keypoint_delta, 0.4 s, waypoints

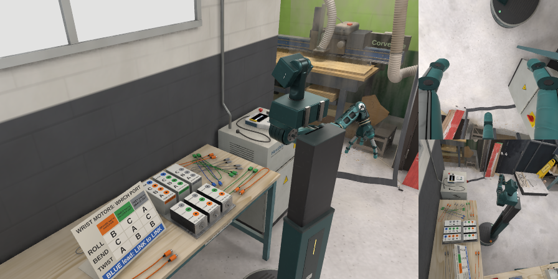R 838 943 1561, 0 100 0, -59 0 81, 148, tips 0 -84 153, 73 42 153, -73 42 153. Base. Camera 1252, -1 48 88, 100 2 0

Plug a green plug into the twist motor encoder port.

R500500499500501500501500500 B499500591
